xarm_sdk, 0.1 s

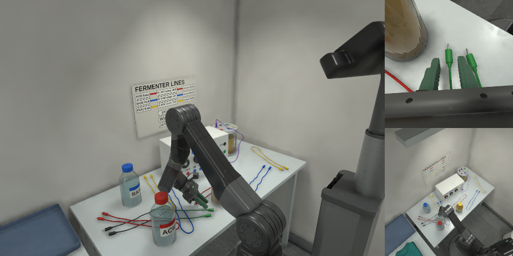R 441 -140 804, -53 -47 -71, -66 75 0, 27. Base. Camera -229 532 1537, 70 -63 -33, -68 -74 -3
arm.set_servo_cartesian([440.5, -140.4, 803.7, -180.0, -45.1, -138.6])
arm.set_gripper_position(209)
base.move(0.0, 0.0, 0.0)

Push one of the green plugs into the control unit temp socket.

arm.set_servo_cartesian([430.2, -149.3, 790.1, -179.9, -45.1, -138.6])
